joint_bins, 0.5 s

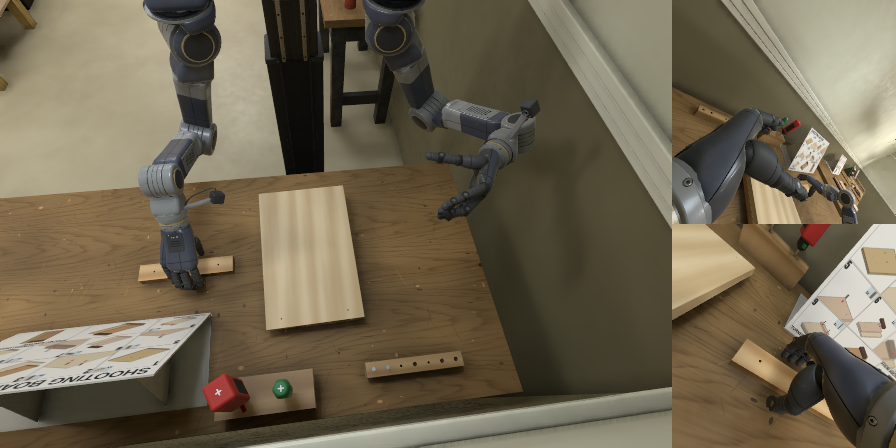R joints 67 16 -58 110 18 -81 -3, 465 -273 21, 0 0 -100, 100 2 0, 65, tips 15 7 124, 21 86 125, 4 87 125, -13 88 122, -28 90 109. L joints 80 34 -48 98 112 -78 30, 443 250 281, 0 -100 0, -100 0 0, 96, tips 15 12 123, 21 -106 124, 4 -106 126, -12 -106 122, -28 -105 102. Torso joints 601. Base. Camera 790 1 819, -45 7 -89, 12 99 2

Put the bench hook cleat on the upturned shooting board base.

128 128 128 128 128 128 128 125 128 134 128 128 119 128 128 120 128 128 120 128 128 120 128 128 128 128 128 128 128 128 196 128 112 129 128 140 130 128 139 128 128 137 127 128 135 132 128 128 128 128
